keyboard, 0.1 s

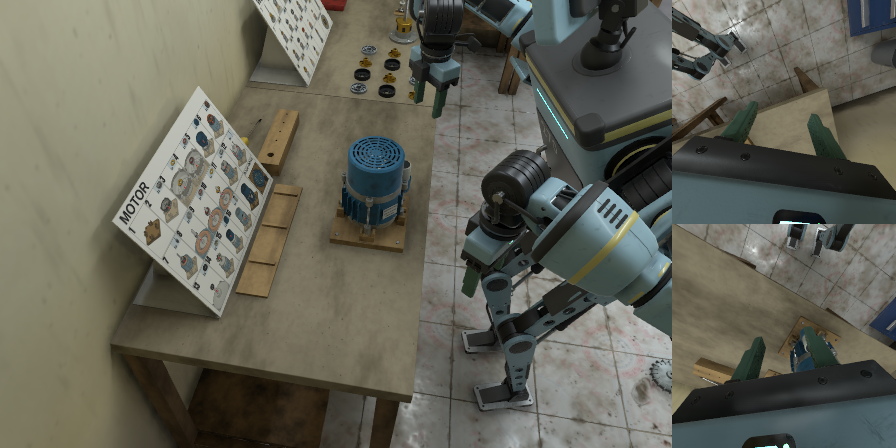R 209 686 985, 0 100 0, 51 0 -86, 56. L 247 695 520, 0 100 0, -71 0 -71, 70. Base. Camera 927, 0 74 67, 100 -1 0

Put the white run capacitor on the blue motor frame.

esc
